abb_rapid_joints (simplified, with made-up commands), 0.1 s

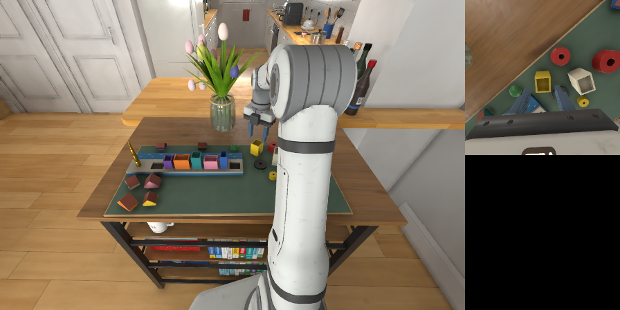R joints 14 22 94 0 64 36, 578 -128 94, 0 0 -100, -76 -65 0, 50. Torso joints 455. Base. Head -15 42. Camera 5 128 553, 72 -19 -67, -26 -97 0
MoveAbsJ [14.0,21.6,93.9,0.2,64.4,35.7], v10, fine, tool0;
g_MoveTo 50.1;
Set_torso [455.0];
Set_base [0.0,0.0,0.0];
Set_head [-15.1,41.9];

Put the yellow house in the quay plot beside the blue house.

MoveAbsJ [14.1,22.0,93.9,-0.4,63.9,37.9], v50, fine, tool0;
Set_base [0.1,0.0,0.0];
